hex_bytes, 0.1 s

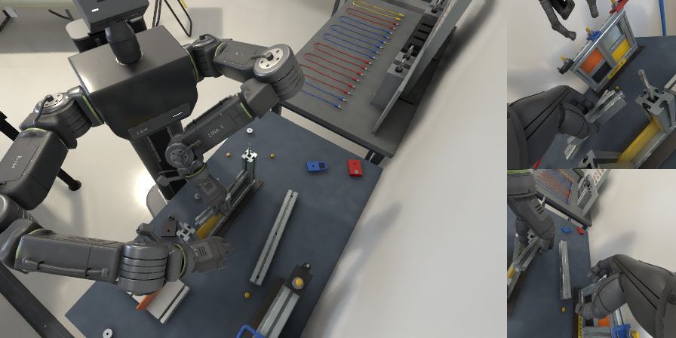R -81 623 139, 0 100 0, 90 0 44, 45, tips 13 10 104, 20 68 106, 5 68 106, -8 34 56, -18 33 50. L -100 717 297, 0 100 1, -73 0 69, 18, tips 13 -29 105, 19 -60 107, 3 -60 108, -9 -34 55, -18 -33 50. Base. Camera 965, 2 86 51, 100 -2 0

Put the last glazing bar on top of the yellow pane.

8027FA7FF7F880080070380080080080080080080080080080080080080080080081485583A7EC80C7A0F70800800800800800800800800800800800800800800800800800800
